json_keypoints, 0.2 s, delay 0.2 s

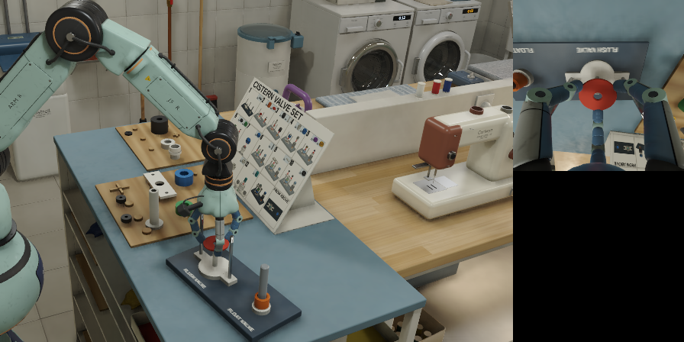R 446 -216 97, 0 0 -100, 28 96 0, 51, tips 0 -34 146, 29 16 146, -29 15 146. Base. Camera -13 -1249 902, 41 77 -48, 90 -44 6
{"arm": {"points": [446.0, -216.7, 217.0, 436.2, -250.4, 96.9, 455.9, -182.3, 97.2], "thumb": [0.0, -34.5, 146.3], "index": [29.3, 16.2, 146.1], "middle": [-28.6, 15.4, 146.2]}, "base": [0.0, 0.0, 0.000]}

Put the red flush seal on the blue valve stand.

{"arm": {"points": [446.2, -215.7, 214.0, 438.5, -242.5, 93.9, 454.2, -188.2, 94.1], "thumb": [0.0, -23.6, 143.3], "index": [17.1, 7.6, 142.1], "middle": [-18.3, 8.1, 142.3]}}
